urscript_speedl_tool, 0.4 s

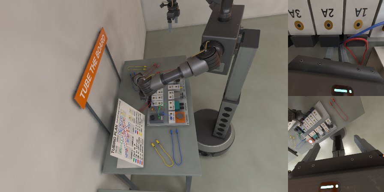R 93 681 1170, 0 100 0, 42 0 91, 110. L -189 1192 913, 2 100 0, -31 0 -95, 17. Base. Camera 2083, -14 77 62, 98 18 0

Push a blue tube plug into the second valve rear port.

speedl(in_tool([0.000, 0.000, 0.000, 0.00, 0.00, 0.00]), a=5) # right
rq_move(0) # right
speedl(in_tool([0.000, 0.000, 0.000, 0.00, 0.00, 0.00]), a=5) # left
rq_move(254) # left
set_base([0.000, 0.000, 0.000])
